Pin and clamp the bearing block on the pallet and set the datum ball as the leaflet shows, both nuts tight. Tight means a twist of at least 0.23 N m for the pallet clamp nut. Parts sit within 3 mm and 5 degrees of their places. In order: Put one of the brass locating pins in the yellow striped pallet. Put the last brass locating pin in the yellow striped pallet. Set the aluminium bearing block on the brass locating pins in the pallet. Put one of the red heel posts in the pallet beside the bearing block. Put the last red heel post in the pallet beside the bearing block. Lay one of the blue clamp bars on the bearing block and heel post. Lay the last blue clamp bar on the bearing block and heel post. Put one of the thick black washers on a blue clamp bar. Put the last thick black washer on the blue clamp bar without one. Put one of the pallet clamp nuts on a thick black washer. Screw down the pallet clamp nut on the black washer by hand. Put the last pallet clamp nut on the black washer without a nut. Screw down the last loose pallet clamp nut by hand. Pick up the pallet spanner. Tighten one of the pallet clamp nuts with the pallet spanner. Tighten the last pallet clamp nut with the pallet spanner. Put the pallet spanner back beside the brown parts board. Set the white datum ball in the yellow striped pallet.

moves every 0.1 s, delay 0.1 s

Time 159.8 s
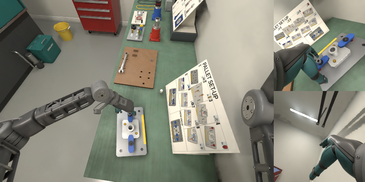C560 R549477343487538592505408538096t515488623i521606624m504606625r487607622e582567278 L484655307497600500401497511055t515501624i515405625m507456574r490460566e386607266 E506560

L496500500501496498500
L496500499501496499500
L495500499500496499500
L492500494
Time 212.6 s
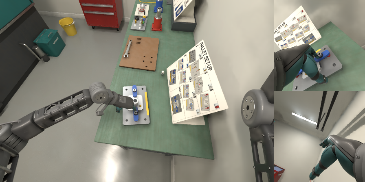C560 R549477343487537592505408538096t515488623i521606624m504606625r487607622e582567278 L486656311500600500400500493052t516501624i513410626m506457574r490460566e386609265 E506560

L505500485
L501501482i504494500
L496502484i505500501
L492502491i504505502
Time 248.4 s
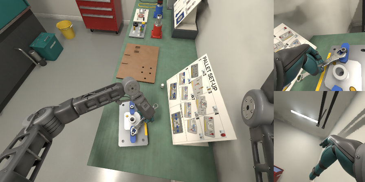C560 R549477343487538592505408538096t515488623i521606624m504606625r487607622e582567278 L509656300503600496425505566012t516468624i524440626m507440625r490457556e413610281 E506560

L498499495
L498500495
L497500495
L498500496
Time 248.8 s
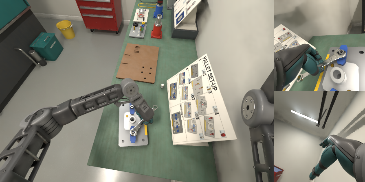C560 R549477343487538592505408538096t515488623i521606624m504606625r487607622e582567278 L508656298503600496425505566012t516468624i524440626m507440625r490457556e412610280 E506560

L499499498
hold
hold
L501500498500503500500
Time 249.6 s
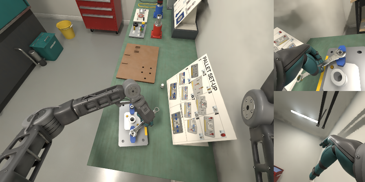C560 R549477343487538592505408538096t515488623i521606624m504606625r487607622e582567278 L510656296502600495434505575012t516468624i524441626m507440625r490457556e416610281 E506560

L506500491500514500500
L505500491500514500500
L505500490500514500500
L504500490500514500500
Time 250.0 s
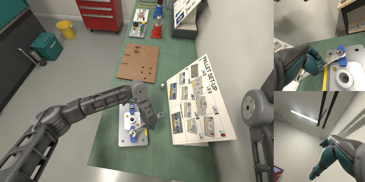C560 R549477343487538592505408538096t515488623i521606624m504606625r487607622e582567278 L513656292501600495450505587012t516468624i524441626m507440625r490457556e422610283 E506560

L504500490500513500500
L503499490500513501500e513495505
L502500490500514501500
L502500490500514500500
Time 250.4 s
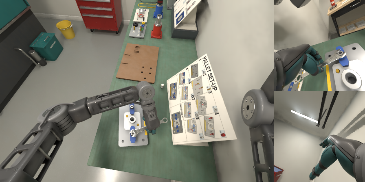C560 R549477343487537592505408538096t515488623i521606624m504606625r487607622e581567278 L514656288500600495468504595012t515468624i524441626m507440625r490457556e428608284 E506560

L502500489500514500500
L501500489500514500500
L500500489500514500500t505475490m499509497
L500500489500514501500
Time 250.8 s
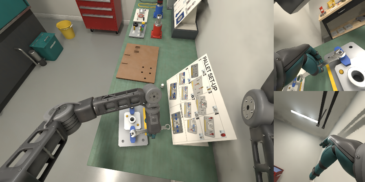C560 R549477343487538592505408538096t515488623i521606624m504606625r487607622e581567278 L515656284500600495488505599012t516468624i524441626m507440625r490457556e432608285 E506560

L499500489500514501500
L498500489500514500500
L498500488500514500500e507491504
L497500488500514501500e507485507
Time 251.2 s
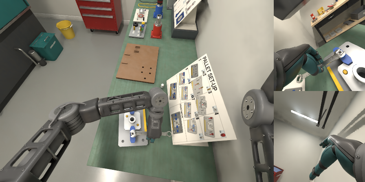C560 R549477343487538592505408538096t515488623i521606624m504606625r487607622e581567278 L516656279499600496508504600012t516468624i524441626m507440625r490457556e437606286 E506560

L496500489500514501500e507488505
L496500489499514500500e506495502
L495500489499513500500e505493503
L494500489500513501500e506487506
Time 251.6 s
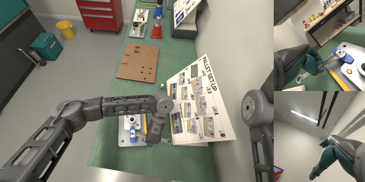C560 R549477343487538592505408538096t515488623i521606624m504606625r487607622e581567278 L515656275499600496527505596012t516468624i524441626m507441625r490457556e440603287 E506560

L494500489500514501500e507489504
L493500489500514501500e506493502
L492500489500514501500e505491503
L493500491500511501500e504489504
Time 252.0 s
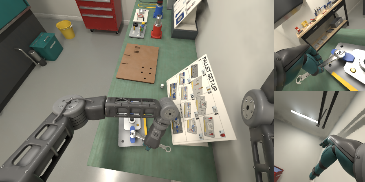C560 R549477343487538592505408538096t515488623i521606624m504606625r487607622e581567278 L514656271497600497545504589012t516469624i524442626m506442625r490457556e443598289 E506560

L494500493500508500500e503489504
hold
L495500497500502501500
hold
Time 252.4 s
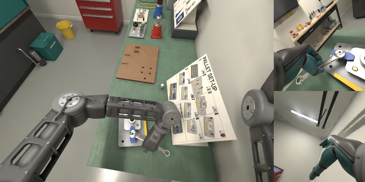C560 R549477343487538592505408538096t515488623i521606624m504606625r487607622e581567278 L513656270498600497552504585012t516469624i524442625m506442625r490457556e444595290 E506560

Li498511496m499506497
hold
L498501499499499501500
L499501499499498501500
L499500499500497500500
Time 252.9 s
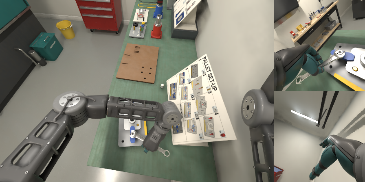C560 R549477343487538592505408538096t515488623i521606624m504606625r487607622e581567278 L513656270497600496551505586012t516469624i524442626m506442625r490457556e444596290 E506560

L500500500500496500500
L500500501500495500500
L500500502500495500500
L500500502500496500500
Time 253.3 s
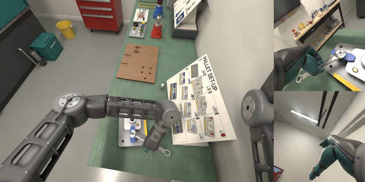C560 R549477343487538592505408538096t515488623i521606624m504606625r487607622e582567278 L513656271497600497546504589012t516469624i524441626m506441625r490457556e443596290 E506560

hold
L500500501
L500500501500499500500
hold
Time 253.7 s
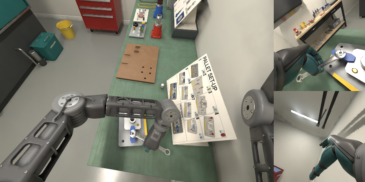C560 R549477343487538592505408538096t515488623i521606624m504606625r487607622e582567278 L514656271497600496544505589012t516468624i524441626m506440625r490457556e443596290 E506560

hold
L500499500t503475490m500509496
L501499499
L504499499
L506499499
L508499498
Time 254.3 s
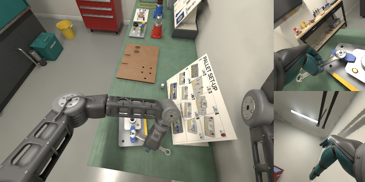C560 R549477343487538592505408538096t515488623i521606624m504606625r487607622e582567278 L515656271497600496544505590012t516468624i524441626m506440625r490457556e445596289 E506560

L508499498
L508497498
L507495498
L504493499
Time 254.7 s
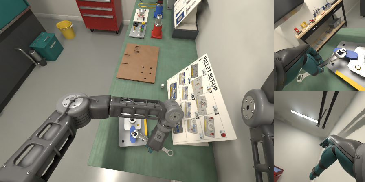C560 R549477343487538592505408538096t515488623i521606624m504606625r487607622e582567278 L518655270497600496544505590012t515468624i524441626m506440625r490457556e447596289 E506560

L502492500
L501494500
hold
hold
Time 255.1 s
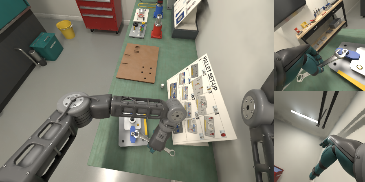C560 R549477343487538592505408538096t515488623i521606624m504606625r487607622e582567278 L519653270497600496544505590012t515468624i524441626m506440625r490457556e448596289 E506560

hold
L496495506500496500500
L492490513500492500500
L487490522500487500500
L484492527500483500500e473493505
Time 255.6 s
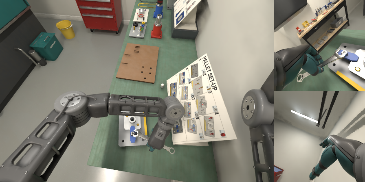C560 R549477343487538592505408538096t515488623i521606624m504606625r487607622e582567278 L517650273498600496537504593012t515468624i524441626m506440625r490457556e443595290 E506560

L482494530500481500500
L481493530500481500500
L482495530500481500500
L482496530500481500500
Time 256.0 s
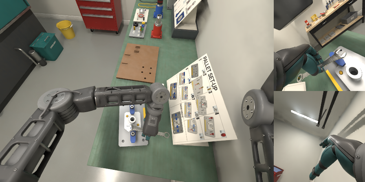C560 R549477343487538592505408538096t515488623i521606624m504606625r487607622e582567278 L509648285499600495511505599012t515468624i524441626m506440625r490457556e430593291 E506560

L482497530500481500500
L482498529500482501500
L482499529500482501500e479495498
L483499529500481500500
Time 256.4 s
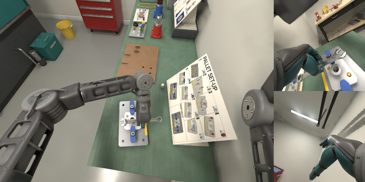C560 R549477343487538592505408538096t515488623i521606624m504606625r487607622e582567278 L502647298499600495484505599012t515468624i524441626m506440625r490457556e421592290 E506560

L482499530501481500500
L482500530500481500500
L482500530500481500500
L482500530500481500500
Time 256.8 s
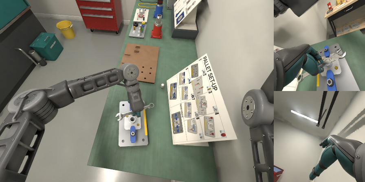C560 R549477343487538592505408538096t515488623i521606624m504606625r487607622e582567278 L494647310501600495457505590012t515468624i524441626m506440625r490457556e413591289 E506560

L482499529501481500500
L482500529501481500500e486495497
L482500530501481500500
L482500530500482500500
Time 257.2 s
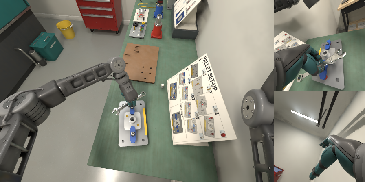C560 R549477343487538592505408538096t515488623i521606624m504606625r487607622e582567278 L487647323502600496434504575012t515468624i524441626m506440625r490457556e407590287 E506560

L483500529500482500500
L483501529500481500500
L482502530501481500500
L482502530501481500500
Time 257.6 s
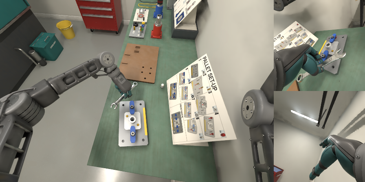C560 R549477343487538592505408538096t515488623i521606624m504606625r487607622e582567278 L479647335503600496416505555012t515468624i524441626m506440625r490457556e404591286 E506560

L482502530500481500500t505475490i497513495
L482503529500481500500e495497499
L482503529501481500500e496496501
L483503528501482500500
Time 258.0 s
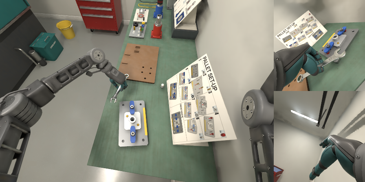C560 R549477343487538592505408538096t515488623i521606624m504606625r487607622e582567278 L472648348504600497405505530012t517468624i524440626m506440625r490457556e402590285 E506560

L490502518500489500500
L497501506500496500500
L501499500
hold
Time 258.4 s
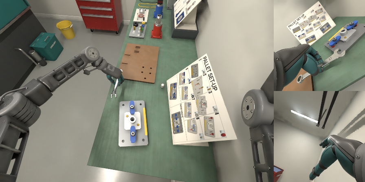C560 R549477343487538592505408538096t515488623i521606624m504606625r487607622e582567278 L468649354504600498401505516012t517468624i524440626m506440625r490457556e402590285 E506560

Lt503476491 B501500500
B507500500
B518500500
B531499500
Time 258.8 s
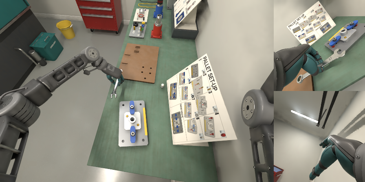C560 R549477343487538592505408539096t515488623i521606624m504606625r487607622e582567279 L468649353504600498401505517012t517468624i524440626m506440625r490457556e402590287 E506560

B542498500
B552498500
B560499499
L499499502 B565499499
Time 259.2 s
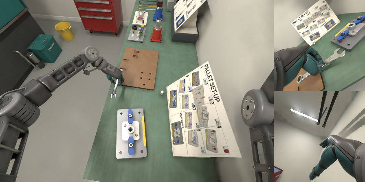C560 R549477343487538592505408538096t515488623i521606624m504606625r487607622e582567281 L468649353504600498402505517012t517468624i524440626m506440625r490457556e402590289 E506560

B566498500
Lt502476491 B565498500
B562498500
B556498500
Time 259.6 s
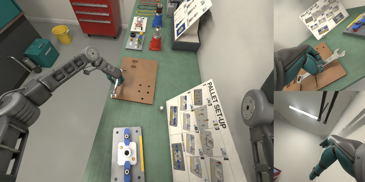C560 R549477343487537592505408538096t515488623i521606624m504606625r487607622e582567281 L468649354504600498402505517012t516468624i524440626m506440625r490457556e402590288 E506560

B548499500
B537500499
B525499500
B513499500
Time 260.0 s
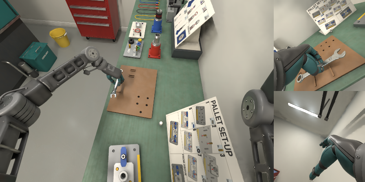C560 R549477343487537592505408538096t515488623i521606624m504606625r487607622e582567278 L468649354504600498402505517012t516468624i524440626m506440625r490457556e402590286 E506560

hold
hold
hold
hold
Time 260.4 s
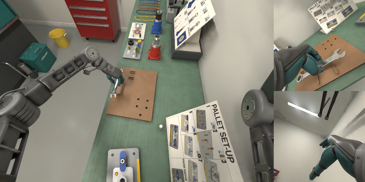C560 R549477343487538592505408538096t515488623i521606624m504606625r487607622e582567278 L468649354504600498402505517012t516468624i524440626m506440625r490457556e402590285 E506560

hold
hold
hold
L500509503
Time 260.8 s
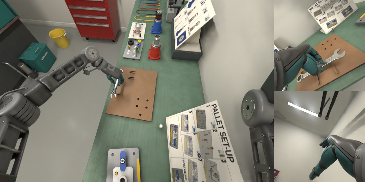C560 R549477343487538592505408538096t515488623i521606624m504606625r487607622e582567278 L468649354504600498402505517012t516468624i524440626m506440625r490457556e402590285 E506560

L499520506501501499500
L499527507
L499527506501501499500
L499523504
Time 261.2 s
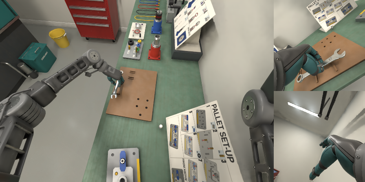C560 R549477343487538592505408538096t515488623i521606624m504606625r487607622e582567278 L468657356505600499402505518012t516468624i524440626m506440625r490457556e407594286 E506560

L499519502
L500513501
L500509500
L500505500
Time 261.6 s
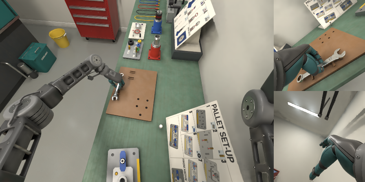C560 R549477343487538592505408538096t515488623i521606624m504606625r487607622e582567278 L467665357506600499402506518012t516468624i524440626m506440625r490457556e410597286 E506560

hold
hold
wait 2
L500499500
L500499499
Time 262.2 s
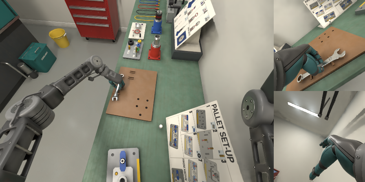C560 R549477343487538592505408538096t515488623i521606624m504606625r487607622e582567278 L467666357506600499402506518012t516468624i524440626m506440625r490457556e410597286 E506560

hold
hold
hold
Lt501488496i499507498m500505498
Lt500501500i500501500m500501500
